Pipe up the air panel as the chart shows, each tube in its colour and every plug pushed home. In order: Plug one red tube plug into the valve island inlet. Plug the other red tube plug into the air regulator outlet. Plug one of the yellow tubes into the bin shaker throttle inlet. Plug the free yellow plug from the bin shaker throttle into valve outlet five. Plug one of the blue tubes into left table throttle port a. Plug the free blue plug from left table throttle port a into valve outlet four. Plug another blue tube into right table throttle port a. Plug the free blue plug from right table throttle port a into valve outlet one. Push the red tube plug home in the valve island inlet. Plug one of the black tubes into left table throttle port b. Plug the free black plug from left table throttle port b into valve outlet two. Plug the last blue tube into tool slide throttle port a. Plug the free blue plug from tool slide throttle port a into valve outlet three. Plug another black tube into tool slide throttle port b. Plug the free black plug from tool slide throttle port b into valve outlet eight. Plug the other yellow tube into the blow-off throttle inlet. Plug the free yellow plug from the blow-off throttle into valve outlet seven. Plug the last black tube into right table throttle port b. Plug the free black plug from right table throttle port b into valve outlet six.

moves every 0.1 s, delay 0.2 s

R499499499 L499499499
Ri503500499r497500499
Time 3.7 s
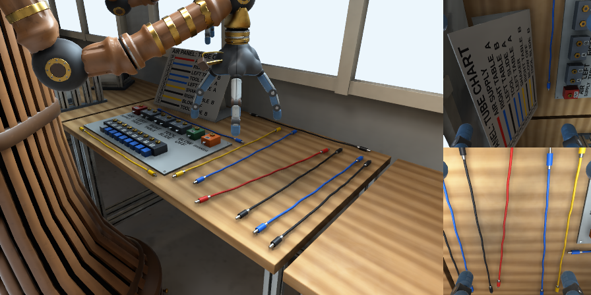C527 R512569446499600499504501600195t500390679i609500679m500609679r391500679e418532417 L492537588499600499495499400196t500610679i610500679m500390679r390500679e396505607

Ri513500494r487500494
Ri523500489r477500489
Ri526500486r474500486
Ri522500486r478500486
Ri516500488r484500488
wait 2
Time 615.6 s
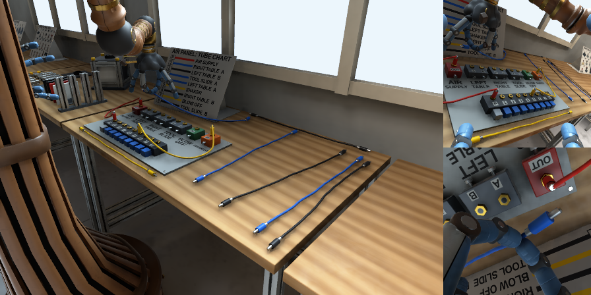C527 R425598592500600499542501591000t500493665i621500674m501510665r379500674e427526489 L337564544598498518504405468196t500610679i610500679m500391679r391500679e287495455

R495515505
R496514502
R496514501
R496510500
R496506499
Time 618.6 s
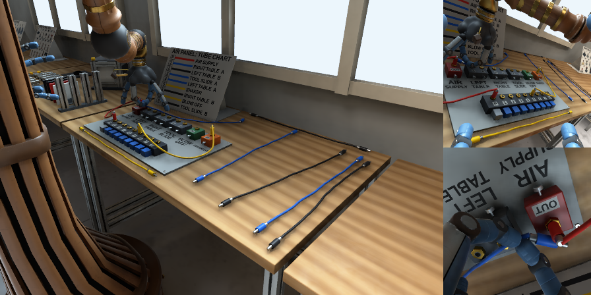C527 R415610587500600500542501591000t500493665i621500674m501511665r379500674e424528485 L337564544598498518504405468196t500610679i610500679m500391679r391500679e287495455

hold
hold
hold
R501499499
R503499499
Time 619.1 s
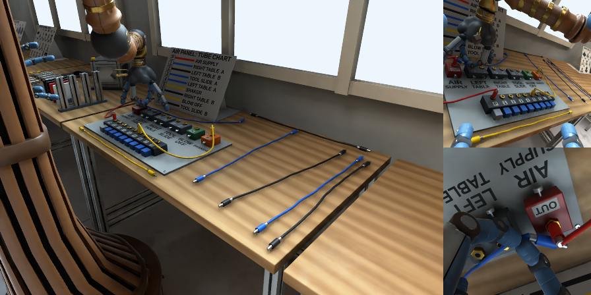C527 R415610587500600499542501591000t500493665i621500674m501511665r379500674e424528485 L337564544598498518504405468196t500610679i610500679m500391679r391500679e287495455

R505499499
R505498500
R505498500
R506498500
R505499500
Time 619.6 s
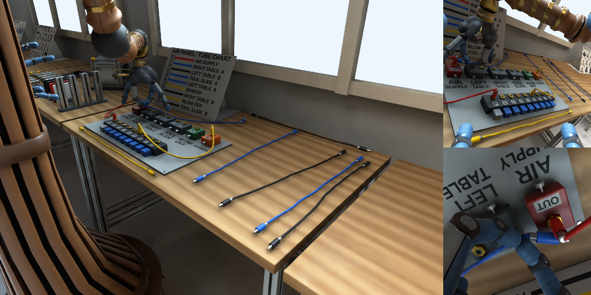C527 R417610587500600500542501591000t500493665i621500674m501510665r379500674e424528485 L337564544598498518504405468196t500610679i610500679m500391679r391500679e287495455

R503499500
hold
hold
hold
hold
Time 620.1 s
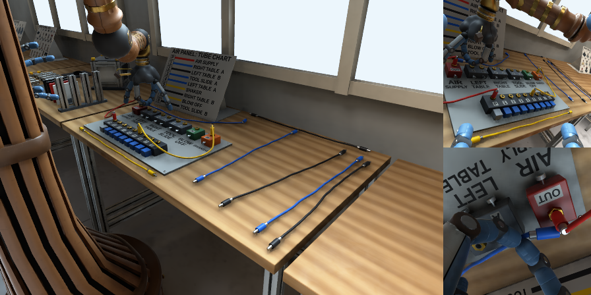C527 R419610588500600499542501591000t500493665i621500674m501510665r379500674e425527485 L337564544598498518504405468196t500610679i610500679m500391679r391500679e287495455

R501500499
R502501499
R503501500
R503501500
R502500500
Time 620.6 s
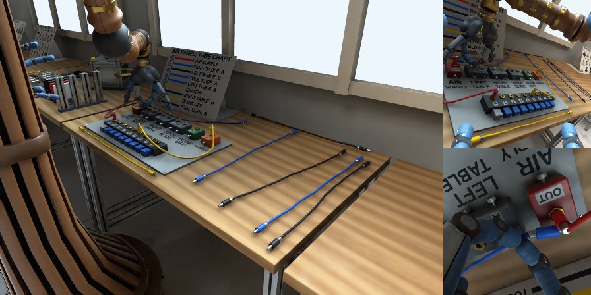C527 R419610588500600499542501591000t500493665i621500674m501510665r379500674e425527485 L337564544598498518504405468196t500610679i610500679m500391679r391500679e287495455

hold
hold
R500498499
hold
R500497499
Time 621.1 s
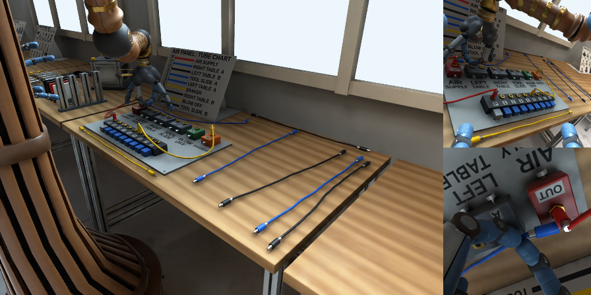C527 R420610588500600499542501591000t500493665i621500674m501510665r379500674e425527486 L337564544598498518504405468196t500610679i610500679m500391679r391500679e287495455

R500496499
R500496499
R500495499
R500494499
R500494499
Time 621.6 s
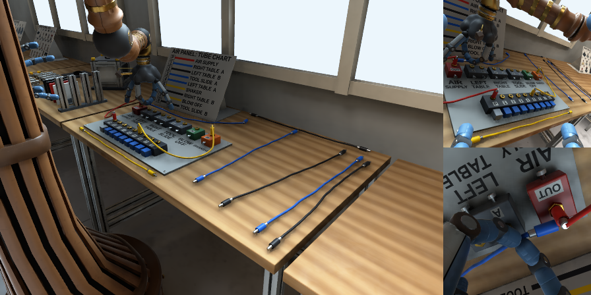C527 R420609588500600500542501591000t500493665i621500674m501510665r379500674e425527485 L337564544598498518504405468196t500610679i610500679m500391679r391500679e287495455

R500496499
hold
hold
hold
R502498499500499500500
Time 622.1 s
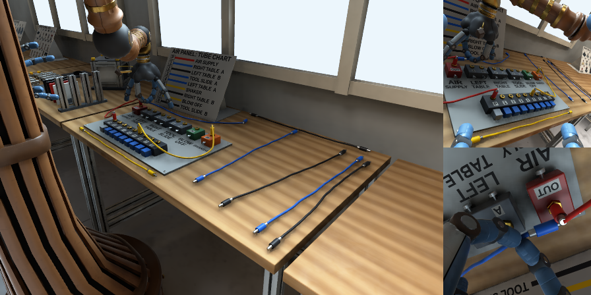C527 R420607588500600499542501591000t500493665i621500674m501510665r379500674e425527485 L337564544598498518504405468196t500610679i610500679m500391679r391500679e287495455

R505497498
R509497497500498500500
R511497495500497500500
R512495491500495500500
R513493487500494500500
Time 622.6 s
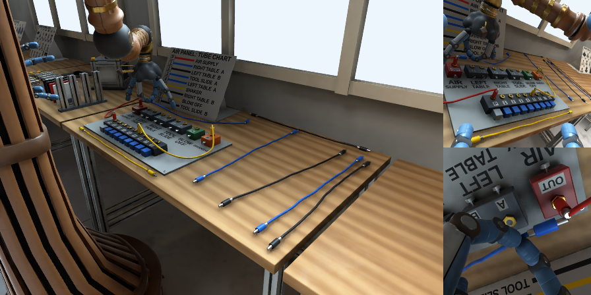C527 R423606588500600499539501592000t500493665i621500674m501510665r379500674e426528485 L337564544598498518504405468196t500610679i610500679m500391679r391500679e287495455

R512495484500495500500
R510498482500496500500
R510503481500496500500
R509505482500496500500
R507507483499497500500
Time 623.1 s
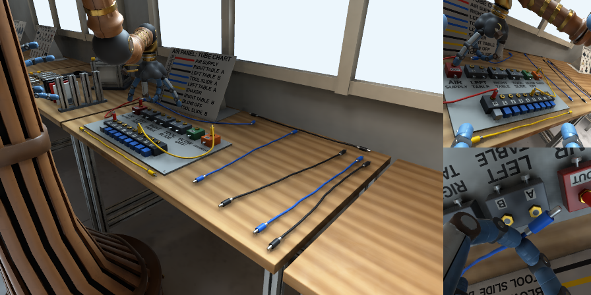C527 R429604580499600500531500595000t500493665i621500674m501510665r379500674e427531477 L337564544598498518504405468196t500610679i610500679m500391679r391500679e287495455

R506507485500497500500
R505508489500498499500
R503508492
R502508494
R502508495
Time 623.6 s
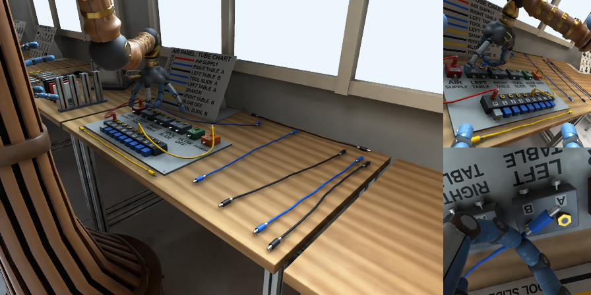C527 R432608573500600500526500597000t500493665i621500674m501510665r379500674e427533470 L337564544598498518504405468196t500610679i610500679m500391679r391500679e287495455

R502508497
R502508497
R501506498
R500503499
R500501499
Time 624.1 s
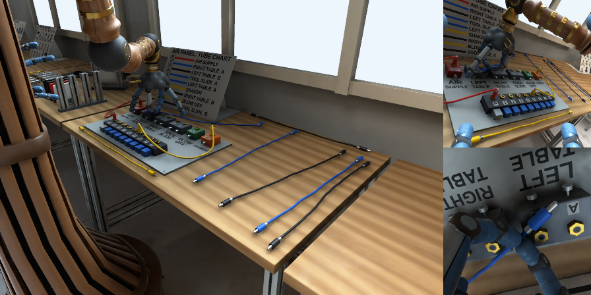C527 R433613571500600499526501597000t500493665i621500674m501510665r379500674e427533468 L337564544598498518504405468196t500610679i610500679m500391679r391500679e287495455

hold
hold
hold
R501500499500499501500
Rt500505496i502500499m499493495r498500499
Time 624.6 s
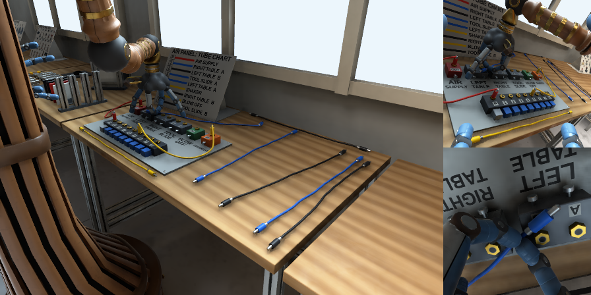C527 R433614571500600499526501597000t500493665i621500674m501510665r379500674e427533468 L337564544598498518504405468196t500610679i610500679m500391679r391500679e287495455

R501500499500500500500t500500497i512500493m499498496r488500493
Rt500494498i516500490m499503498r484500490
Rt500492498i516500489m499505498r484500489
Rt500492500i514500490m499506500r485500489
Rt500496500i510500492r489500491
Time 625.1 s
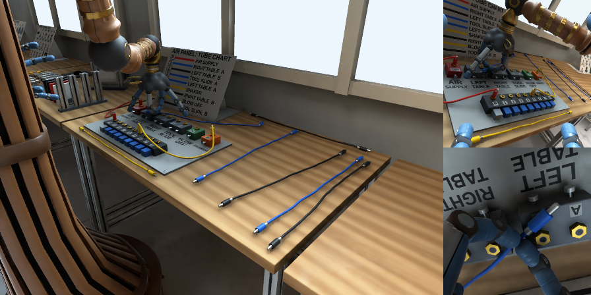C527 R433614571500600499525501597001t500490663i633500667m500511662r367500668e427533468 L337564544598498518504405468196t500610679i610500679m500391679r391500679e287495455

Ri507500494m500502500
Ri503500497
Rr496500496
Rr495500496
hold
hold
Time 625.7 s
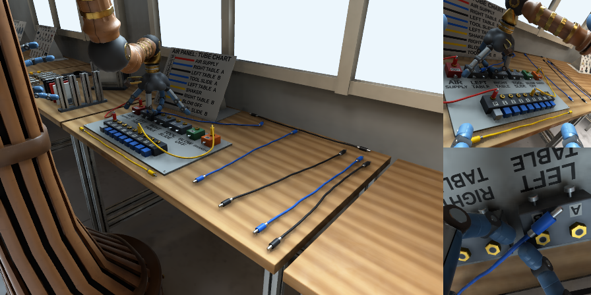C527 R433614571500600499525501597012t500484663i645500658m500516662r358500661e427533468 L337564544598498518504405468196t500610679i610500679m500391679r391500679e287495455

R501500499r499500499
hold
R501501500
hold
R501500499
hold
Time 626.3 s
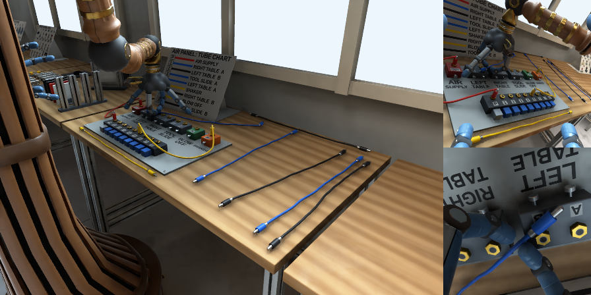C527 R433614571500600499525501597012t500484663i646500657m500516662r354500657e427533468 L337564544598498518504405468196t500610679i610500679m500391679r391500679e287495455

hold
R501500499
hold
hold
R501499499
hold
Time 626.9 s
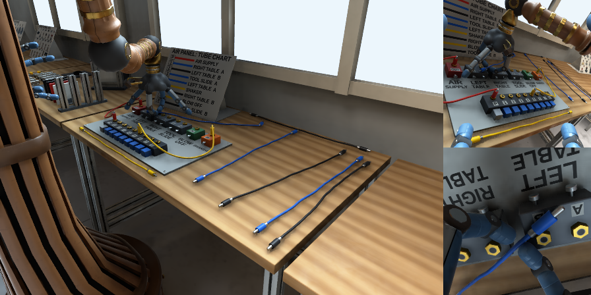C527 R433614571500600499525501597012t500484663i646500657m500516662r354500657e427533468 L337564544598498518504405468196t500610679i610500679m500391679r391500679e287495455

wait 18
R501499500
R501499501
R501499501
R501499501
hold
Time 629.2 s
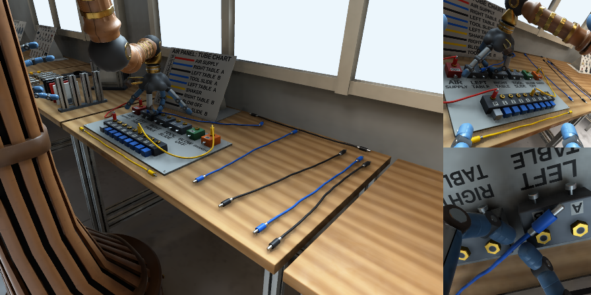C527 R434614571500600499525501597012t500484663i646500657m500516662r354500657e427533469 L337564544598498518504405468196t500610679i610500679m500391679r391500679e287495455

hold
hold
R500499500
hold
hold
hold
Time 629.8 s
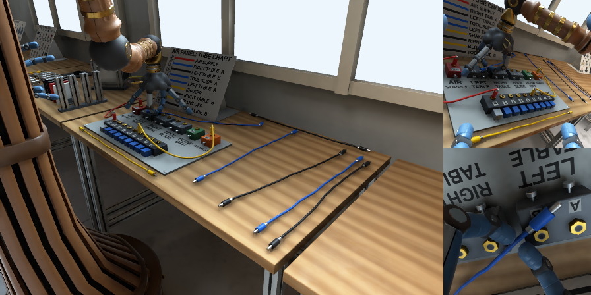C527 R434614572500600499525501597012t500484663i646500657m500516662r354500657e428533470 L337564544598498518504405468196t500610679i610500679m500391679r391500679e287495455

R501500499t500505500m500496500
hold
Rt500505500m500495500
Rt500505500m500495500
Rt500505500m500495500
Rt500505500m500495500
Rt500505499m500494500
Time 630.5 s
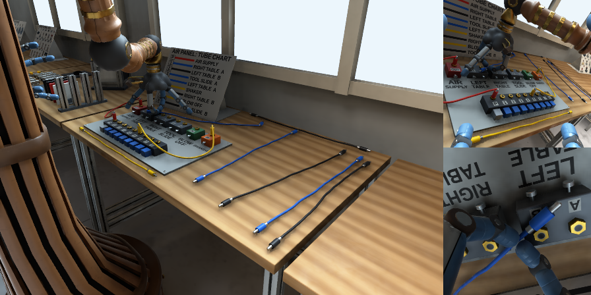C527 R434614572500600499525501597001t500490663i646500657m500511663r354500657e428533470 L337564544598498518504405468196t500610679i610500679m500391679r391500679e287495455

R500500498t500502498m500498498
Rt500504496i498500502m500494495r503500502
Rt500506495i494500505m500492494r507500506
Ri492500506r507500506
Ri492500506r508500506
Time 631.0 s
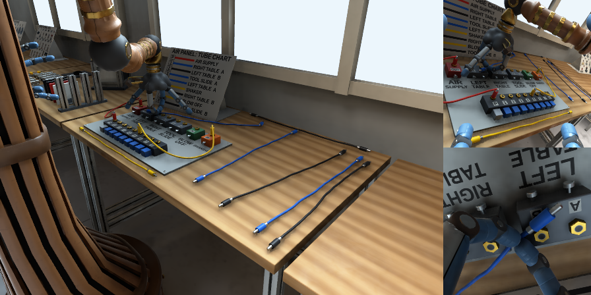C527 R434614572500600499525501597000t500492665i645500658m500510664r354500658e428533469 L337564544598498518504405468196t500610679i610500679m500391679r391500679e287495455

Ri492500506r508500506
Ri493500505r508500506
Ri493500505r508500505
Ri492500505r508500505
Ri493500504r507500504
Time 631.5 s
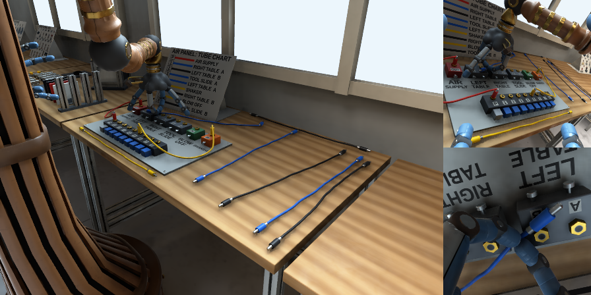C527 R434614572500600499525501597000t500492665i634500666m500510665r366500667e428533469 L337564544598498518504405468196t500610679i610500679m500391679r391500679e287495455

Ri493500504r508500504
Ri494500503
R500499499i495500503
R500498499
R501496499
